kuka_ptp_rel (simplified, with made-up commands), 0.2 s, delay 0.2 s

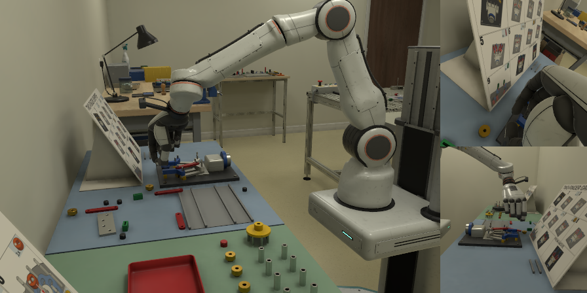R joints 14 15 104 -59 56 82, 629 -249 893, 14 2 -99, 14 -99 0, 5, tips 24 48 154, 25 86 156, 9 62 105, -14 57 94, -30 56 84. Torso joints 387. Base. Camera 765 870 1264, -28 -92 -28, -96 29 -2

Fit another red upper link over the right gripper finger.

PTP_REL {A1 -3.80, A2 7.26, A3 -10.11, A4 -1.11, A5 7.77, A6 -0.21}
GRIP(4.5)
